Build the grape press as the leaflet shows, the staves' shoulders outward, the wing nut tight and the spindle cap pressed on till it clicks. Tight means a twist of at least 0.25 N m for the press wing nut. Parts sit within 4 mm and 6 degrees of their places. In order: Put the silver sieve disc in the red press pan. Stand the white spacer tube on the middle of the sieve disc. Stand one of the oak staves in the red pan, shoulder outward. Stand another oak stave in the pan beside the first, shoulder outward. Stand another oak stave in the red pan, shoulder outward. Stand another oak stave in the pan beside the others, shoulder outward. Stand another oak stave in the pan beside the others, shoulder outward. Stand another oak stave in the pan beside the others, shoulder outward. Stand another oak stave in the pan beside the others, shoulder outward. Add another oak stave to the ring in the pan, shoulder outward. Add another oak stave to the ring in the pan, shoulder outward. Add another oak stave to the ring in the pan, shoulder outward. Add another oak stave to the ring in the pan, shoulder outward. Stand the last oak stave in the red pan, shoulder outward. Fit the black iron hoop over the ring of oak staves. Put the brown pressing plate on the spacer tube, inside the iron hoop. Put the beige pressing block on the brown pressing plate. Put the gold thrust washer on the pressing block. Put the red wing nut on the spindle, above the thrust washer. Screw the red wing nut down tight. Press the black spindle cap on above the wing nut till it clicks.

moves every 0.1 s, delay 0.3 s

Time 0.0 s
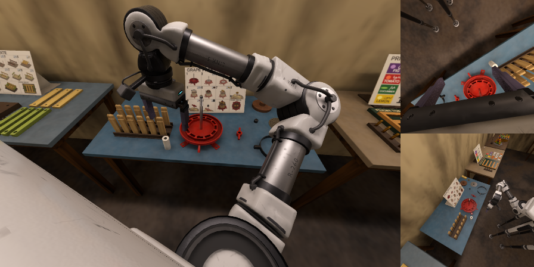C546 R474573330500600500410500544110e557546313 E526546

hold
R500497500
R500491500e500491500
R500483500e500482500
R500475500e500476500
R500473500e499475500
R500473500e499475500
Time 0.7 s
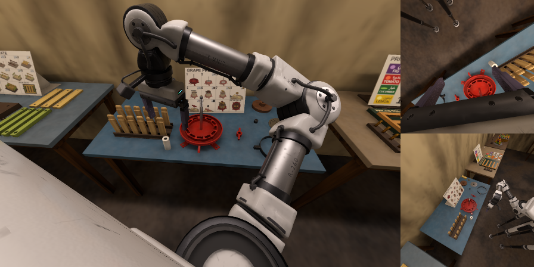C546 R474572330500600500410500544110e557546313 E526546

R500475500e500476500
R500476500e500476500
R500480500e501478500
R500487500e501483500
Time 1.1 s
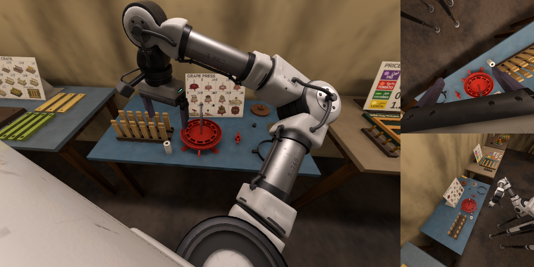C546 R474571330500600500410500544110e557546313 E526546

hold
hold
hold
hold
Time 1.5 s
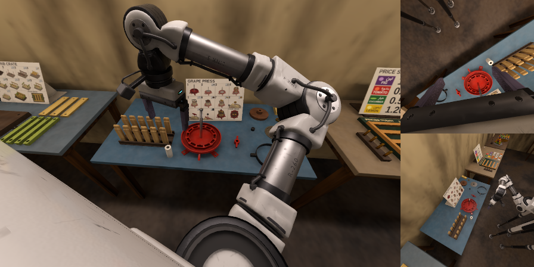C546 R474573330500600500410500544110e557546313 E526546

hold
hold
B507501508
B519503522
B535506540
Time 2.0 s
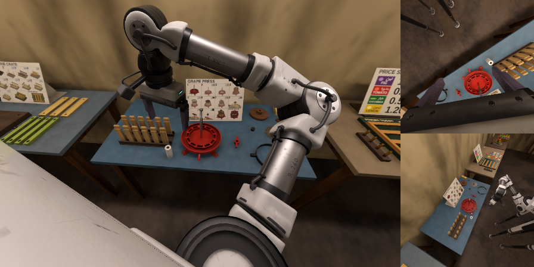C546 R474572330500600500410500544110e557546313 E526546

B548508555
B557511566
B561512571
B560512570
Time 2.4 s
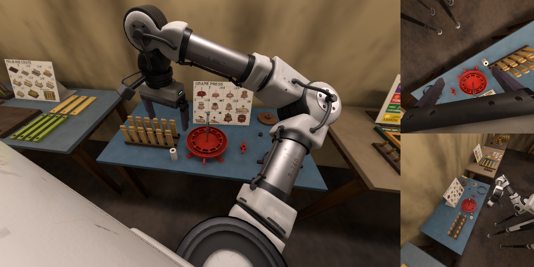C546 R474572330500600500410500544110e557546313 E526546

B555510564
B546508553
B533506539
B518503522
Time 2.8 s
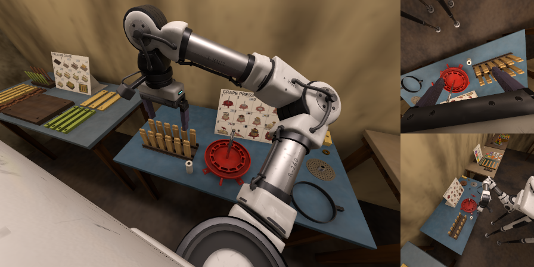C547 R474573330500600500410500544110e557546313 E526546

hold
hold
hold
hold
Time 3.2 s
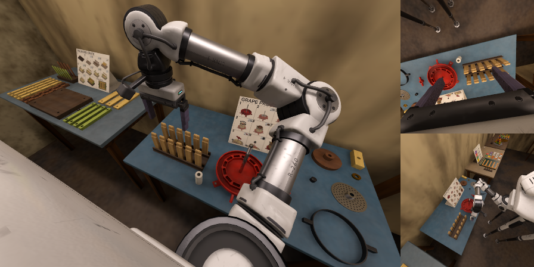C547 R475573330500600500410500544110e557546313 E526546

hold
hold
hold
E497501
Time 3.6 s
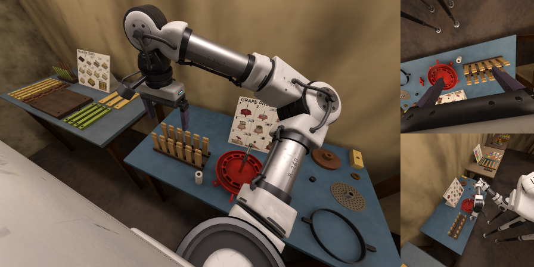C547 R474572330500600500410500544110e557546313 E526546

E479507
E449516
E420525
E405529
E415526
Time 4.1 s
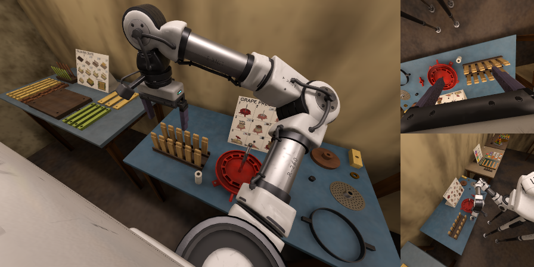C547 R471572329500600500409500541110e554546315 E524547

E443518
hold
hold
hold
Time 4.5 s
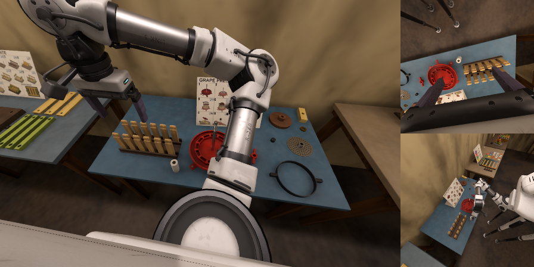C553 R439570315500600500400500507110e522544330 E504553

hold
hold
hold
B500501500
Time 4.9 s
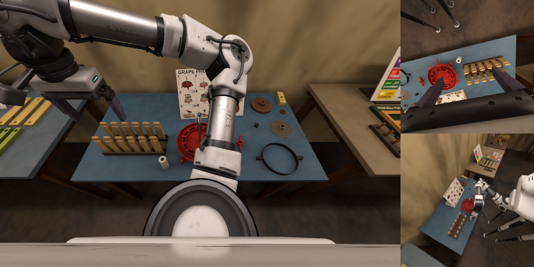C555 R433570311500600500400500500110e515543332 E500554

B500507500
B500516501
B500525502
B500531502
B500531502
B500525501
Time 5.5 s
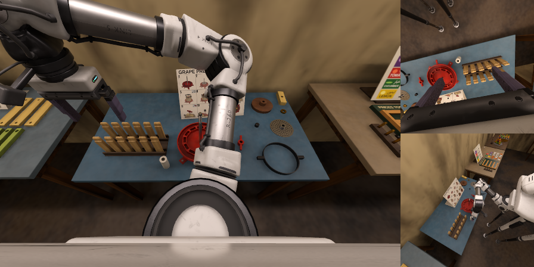C555 R433569311500600500400500500110e513543332 E500554

B500515501
hold
hold
hold
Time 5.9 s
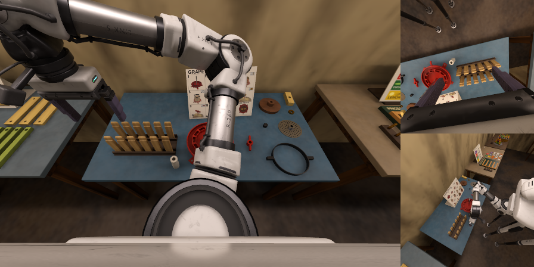C555 R433570311500600500400500500110e515543332 E500554

hold
hold
hold
hold
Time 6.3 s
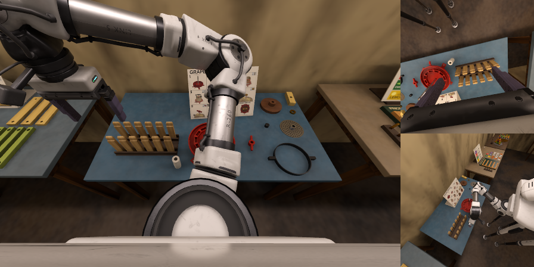C555 R433570311500600500400500500110e515543332 E500554

R514497505501502500460e520489491
R530496511502504500460e538487485
R548500518504506500460e554497482
R558509522504507500500e564502475
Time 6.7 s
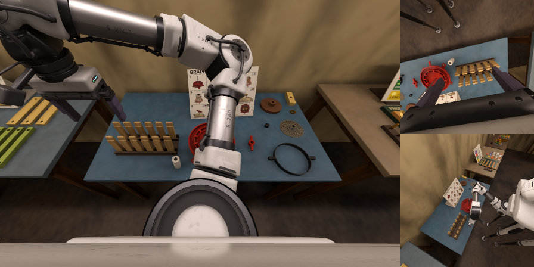C555 R435569312500600500400500501110e517542331 E500554

R563518525505508499460e569508469
R564522525505509499500e568504459
R563525522506509499500e563509456
R563527521506509498500e558504449
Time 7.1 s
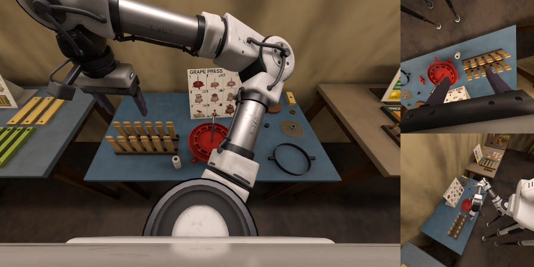C555 R456572320500600506401500510070e542542321 E500554

R562527520506509498500e552510449
R562526521506510498500e545514450
R561527522506510498500e538510448
R560528523506510497500e531510451
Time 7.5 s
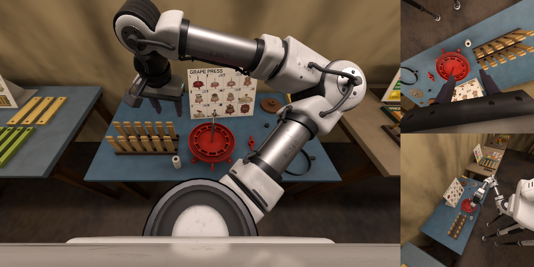C555 R481583329503599514403500522056e566545302 E500554

R560527524506510497500e527515455
R561526524507511497500
R561525524507511497500
R559525522506511497500
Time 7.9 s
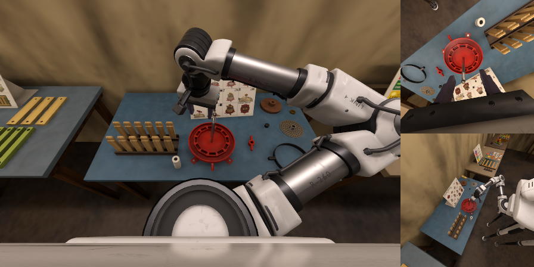C555 R506594338508597521407500536056e579551283 E500554

R559524521506511497500
R561525520506511496500
R563526519506511496500
R563527518506511495500
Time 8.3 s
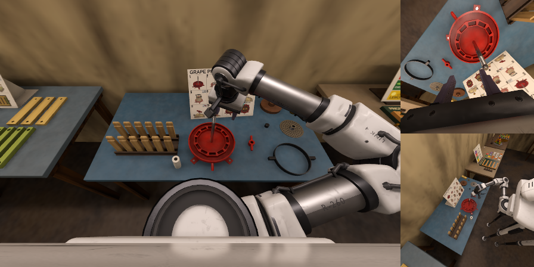C555 R530604347515595527413500549056e586559269 E500554

R563527519506511495500e505519481
R562527520506510495500e503519487
R561527520506510496500e502519491
R560526520505510495500e501515497
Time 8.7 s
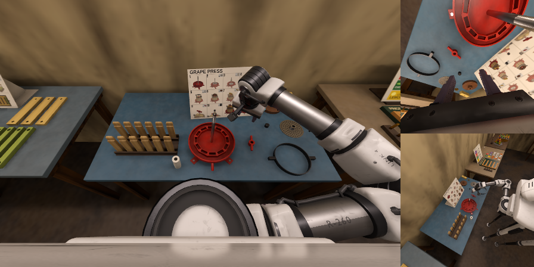C555 R552613353524592531420500560056e588564261 E500554

R561526521505510495500
R562527522505510495500
R563527522505510495500
R562527521504510495500e498520513
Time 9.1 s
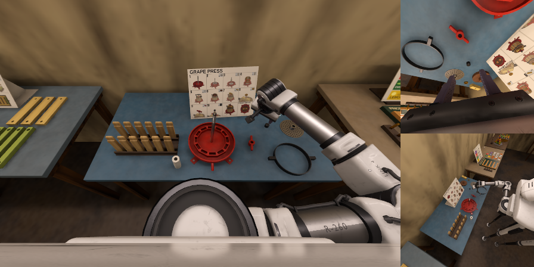C555 R579625362535588533431500572056e589573257 E500554

R562526521504509495500
R563527521504509495500
R561530521504508495500
R558535520503508496500
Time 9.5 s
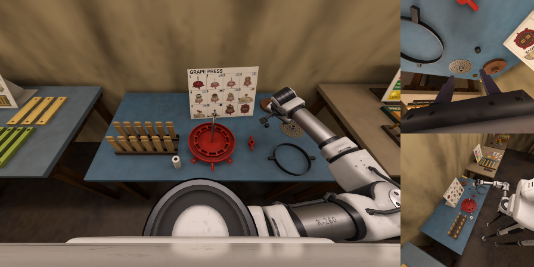C555 R605637369545583533441500581056e588581261 E500554

R551540520502505497500e491524531
R543545520501503498500e488526533
R532542518e487525529
R522532515
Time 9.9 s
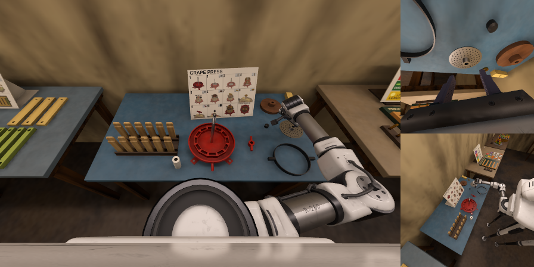C555 R628651377552580530449500586056e586588271 E500554

R511519510
hold
hold
hold
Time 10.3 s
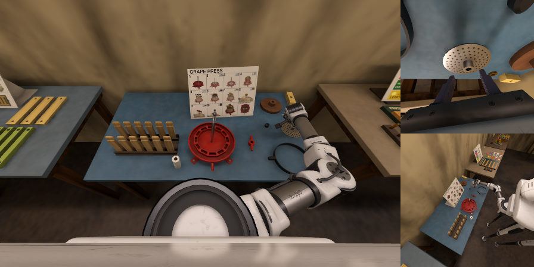C555 R639663382553579530450501587056e581595280 E500554

hold
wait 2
R499500501
hold
R500500501
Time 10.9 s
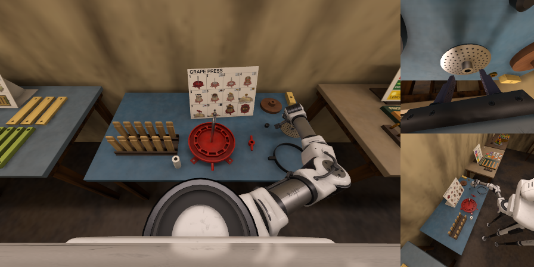C555 R639664382553579530450500587056e581595281 E500554

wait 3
R507512503
R514523506501499500500
R515526508
R512519507
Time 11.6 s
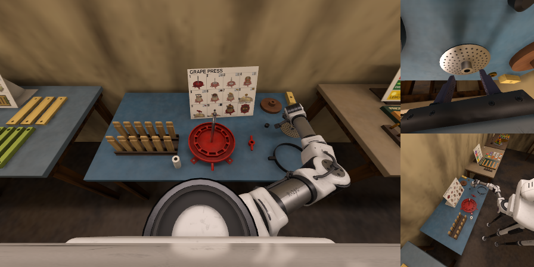C555 R640665383553579531450500587056e581596282 E500554

R506510504
hold
hold
R500500500500500500460
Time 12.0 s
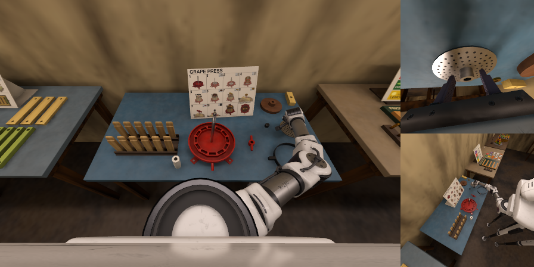C555 R644673386553579531449500586056e576600289 E500554

R500500500500500500460
R500500500500500500460
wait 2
R500500500500500500460
R500500500500500500469
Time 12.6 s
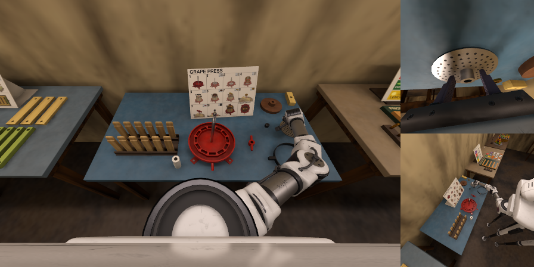C555 R644673386553579531449500586043e576600289 E500554

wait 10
R501500500
hold
hold
R501485499500504500500
R500469498500509500500
R496447499500517500500
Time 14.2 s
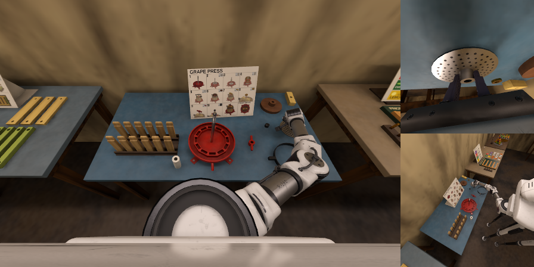C555 R644673386553579532449500586030e576600289 E500554

R489436498500525500500
R479431495500530499500
R470436489500533499500
R459444486500535500500e494474516
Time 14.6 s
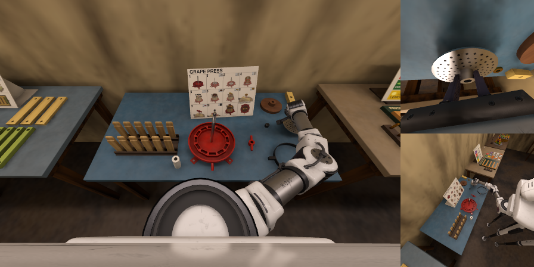C555 R643656385558579519469500595030e578591290 E500554

R449451485500536500500e490482521
R441461483500537500500e488486523
R438467481500538499500e487487521
R435472479499539500500
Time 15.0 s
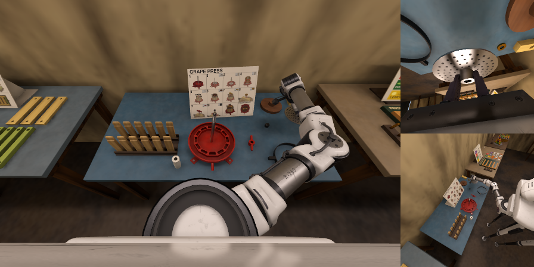C555 R630636380561579495509500600029e577581295 E500554

R434473479499540500500e484471521
R433474480499540500500e482452520
R434474479499540499500e480442516
R432477481500540500500e479447512
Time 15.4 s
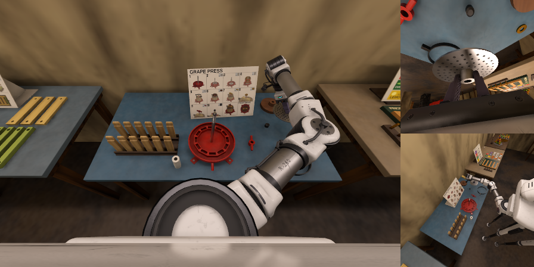C555 R602623372547579462563500578029e571574304 E500554

R431478482500539500500e482455507
R429475485500539500500e485462502
R429472487500538500500e490469497
R430471487500536501500e497474491
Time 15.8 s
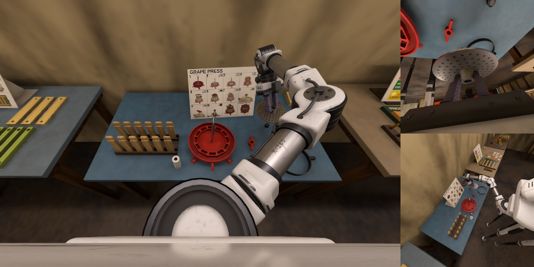C555 R576614364521579443594500534029e563554309 E500554

R432473485499535501500e502477485
R433474485499533501500
R432476487499531500500
R433483489499524500500e506491487
